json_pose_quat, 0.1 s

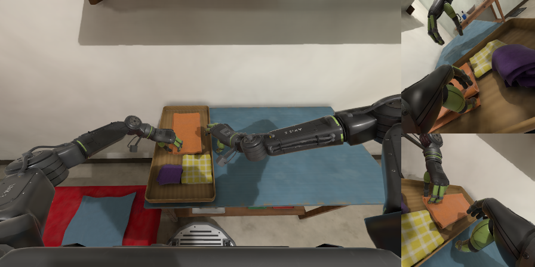R 467 -51 892, 28 19 -94, 77 54 34, 71, tips 15 3 124, 21 90 125, 4 90 125, -13 90 122, -27 91 109. L 491 132 792, 1 -25 -97, -2 97 -25, 29, tips 15 -26 124, 24 -70 125, 6 -70 125, -10 -40 66, -21 -39 60. Base. Head 0 51. Camera 99 1 1410, 62 0 -78, 0 -100 0
{"right": {"position": [0.467, -0.051, 0.892], "rotation": [0.079, 0.457, 0.873, 0.153], "gripper": 0.071, "thumb": [0.015, 0.003, 0.124], "index": [0.021, 0.090, 0.125], "middle": [0.004, 0.090, 0.125], "ring": [-0.013, 0.090, 0.122], "little": [-0.027, 0.091, 0.109]}, "left": {"position": [0.491, 0.132, 0.792], "rotation": [0.002, -0.012, 0.992, -0.126], "gripper": 0.029, "thumb": [0.015, -0.026, 0.124], "index": [0.024, -0.070, 0.125], "middle": [0.006, -0.070, 0.125], "ring": [-0.010, -0.040, 0.066], "little": [-0.021, -0.039, 0.060]}, "base": [0.000, 0.000, 0.000], "head": [0.002, 0.899]}

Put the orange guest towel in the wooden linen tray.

{"right": {"thumb": [0.015, 0.004, 0.124], "little": [-0.028, 0.092, 0.108]}, "left": {"position": [0.491, 0.130, 0.791], "gripper": 0.023, "thumb": [0.016, -0.032, 0.123], "index": [0.023, -0.067, 0.125], "middle": [0.006, -0.067, 0.124], "ring": [-0.010, -0.040, 0.065], "little": [-0.021, -0.039, 0.058]}, "head": [0.002, 0.897]}
